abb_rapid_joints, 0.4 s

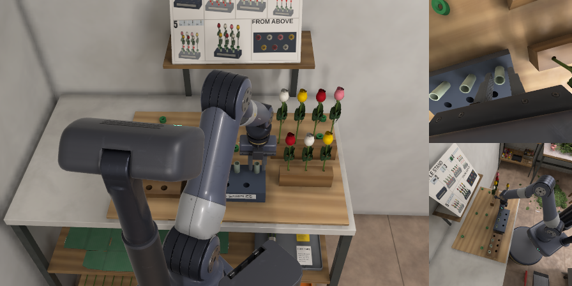R joints 65 44 89 0 47 -20, 254 -414 890, 0 0 -100, -71 -71 0, 30. Torso joints 529. Base. Camera -423 293 2014, 54 -43 -72, -66 -75 -5
MoveAbsJ [65.0,44.2,88.9,0.3,46.9,-20.2], vmax, fine, tool0;
g_MoveTo 29.8;
Set_torso [528.8];
Set_base [0.0,0.0,0.0];

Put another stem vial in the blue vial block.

MoveAbsJ [64.8,44.0,88.8,0.1,47.3,-20.0], vmax, fine, tool0;
g_MoveTo 33.7;
